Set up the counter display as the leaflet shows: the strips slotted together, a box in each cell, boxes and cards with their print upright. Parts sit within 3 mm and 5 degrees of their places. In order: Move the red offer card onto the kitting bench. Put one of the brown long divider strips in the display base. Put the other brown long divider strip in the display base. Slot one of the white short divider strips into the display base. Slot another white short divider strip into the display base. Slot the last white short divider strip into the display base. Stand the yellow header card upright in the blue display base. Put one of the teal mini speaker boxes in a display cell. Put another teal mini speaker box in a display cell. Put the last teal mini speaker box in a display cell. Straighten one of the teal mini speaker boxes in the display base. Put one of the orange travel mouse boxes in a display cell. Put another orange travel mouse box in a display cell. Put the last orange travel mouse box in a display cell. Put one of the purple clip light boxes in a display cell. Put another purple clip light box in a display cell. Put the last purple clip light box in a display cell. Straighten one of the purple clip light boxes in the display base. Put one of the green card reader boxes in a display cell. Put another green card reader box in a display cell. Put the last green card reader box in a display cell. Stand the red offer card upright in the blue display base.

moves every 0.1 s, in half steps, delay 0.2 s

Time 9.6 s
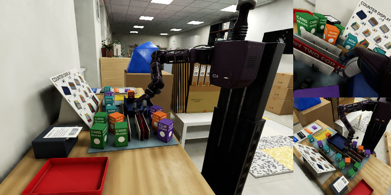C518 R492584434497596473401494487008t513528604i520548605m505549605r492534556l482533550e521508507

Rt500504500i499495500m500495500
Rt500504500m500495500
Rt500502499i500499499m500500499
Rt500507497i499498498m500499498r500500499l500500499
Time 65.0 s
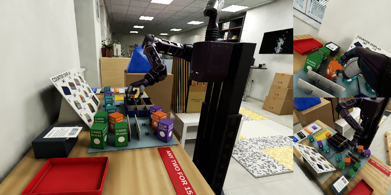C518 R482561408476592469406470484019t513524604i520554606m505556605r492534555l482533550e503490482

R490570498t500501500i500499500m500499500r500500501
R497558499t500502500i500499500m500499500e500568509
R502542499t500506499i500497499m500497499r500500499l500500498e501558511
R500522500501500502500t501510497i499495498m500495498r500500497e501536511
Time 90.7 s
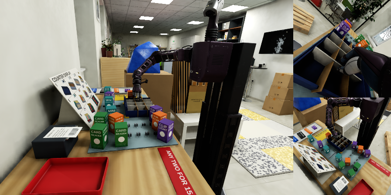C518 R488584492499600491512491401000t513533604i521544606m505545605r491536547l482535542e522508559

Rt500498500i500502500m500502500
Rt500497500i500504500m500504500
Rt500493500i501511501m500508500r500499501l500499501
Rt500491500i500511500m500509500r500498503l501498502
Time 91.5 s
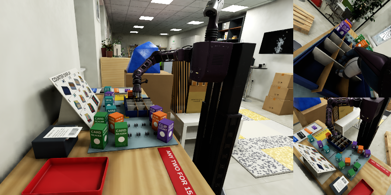C518 R488584492499600491512491401019t513523605i520555605m505555605r492534551l482534545e522508559

hold
Rr500500502
Rr500500502l501500501
hold
R502490499500502500500t500499500i500501500m500501500
R498472501500506500500
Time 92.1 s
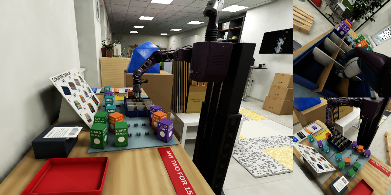C518 R488584492499600491512491401020t513523605i520556605m505556605r492534554l482532550e522508559

R494458505499512498500t500496500i500503500m500504500
R486458512499524498500t500497500i500503500m500503500
R481466516499532498500t500495500i500505500m500505500
R478472520499538498500t500496500
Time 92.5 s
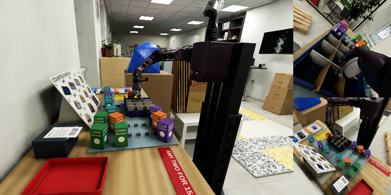C518 R487578493499600491505491401025t513521605i520558605m505558605r492534555l482532550e525505562

R477474520498538496500t500494500i500506500m500506500
R478476518498538496500
R476476519501540497500t500494500i500506500m500506500
R478476518501540497500
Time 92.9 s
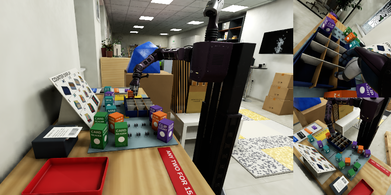C518 R482572497499600490478490403036t512515605i520564605m506564605r492534555l482532550e529502566

R478476520499538498500t500494500i500506500m500505500
R478478520499538498500i500504500e518498514
R476478519499538498500t500494500i500505500m500506500e517502512
R476478519498540496500m500504500
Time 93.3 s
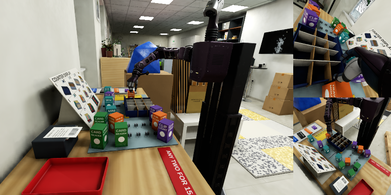C518 R476567502498600490452490413048t512509605i520570605m506570605r492534555l482532550e532499568

R476476519499538498500t500494500i500505500m500505500
R478480518499538498500
R478482520499540498500t500495500i500505500m500505500
R477484520499540498500
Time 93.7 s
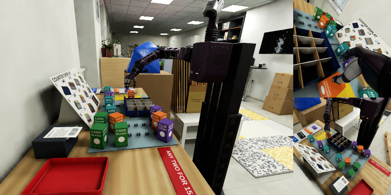C518 R471562506497599491429491430060t512503605i520576605m506576605r492534555l482532550e535498569

R476486519499538498500t500496500i500504500m500505500
R478486518499538498500m500503500
R478488518497540499500t500497500i500504500m500503500
R478490518497540499500
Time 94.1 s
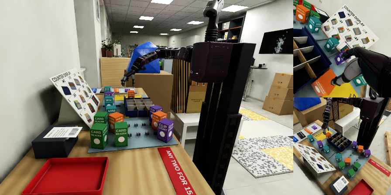C518 R465559511495599491410492456071t512497605i520581605m506581606r492534555l482532550e535498570

R481492516499534498500i500501500
R488496508
R498498501500506500500
hold
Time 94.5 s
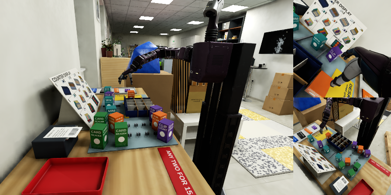C518 R461557515494599491403492478075t512495605i520583605m506583606r492534555l482532550e534498569

hold
R492498506500514500500t501498500i500502500m500502500
R480498514497530499500t501497500i500503500m500503500
R476496519497538499500
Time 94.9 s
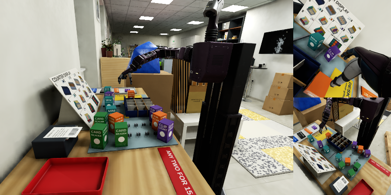C518 R461557515494599491402492479075t512495605i520583605m506583606r492534555l482532550e534498569

R476498519498540501500t500498500i500501500m500503500e482492486
R477500520498540501500e483496488
R476500519498538501500t500499500i500501500e479500484
R478504520499538498500
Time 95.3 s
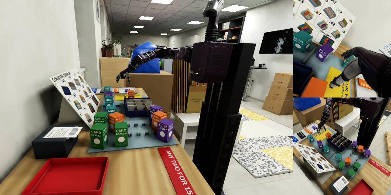C518 R455557520491599490401492510081t513492604i520587605m506587606r492534555l482532550e530498566

R478504518499538498500t500499500m500501500
R478506518498540501500
R476508519498540501500
R477510520498538501500
